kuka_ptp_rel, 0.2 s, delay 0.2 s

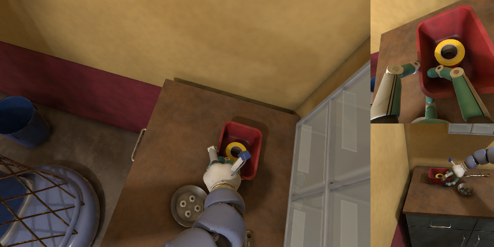R joints -2 17 -14 7 29 -24 63, 743 345 54, -7 73 -68, 67 -47 -58, 21, tips 0 -26 147, -2 -1 134, -26 8 147. Torso joints 689. Camera 659 111 731, -6 41 -91, 96 28 7

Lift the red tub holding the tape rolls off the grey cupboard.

PTP_REL {A1 -2.60, A2 0.64, A3 -0.33, A4 0.63, A5 -5.15, A6 -2.22, A7 1.06}
GRIP(26.6)
